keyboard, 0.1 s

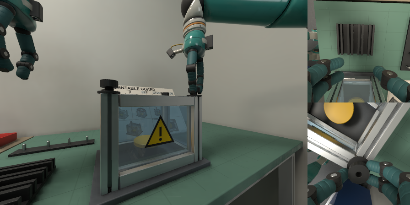R 115 -41 289, 1 100 0, 50 0 87, 24, tips 0 -22 145, 12 19 146, -12 18 146. L -267 -66 191, 0 100 0, -42 0 91, 43, tips 0 31 145, 12 -30 146, -12 -30 146. Base. Head -17 0. Camera 170, 0 0 100, 100 0 0

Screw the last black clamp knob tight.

R> e6 x15
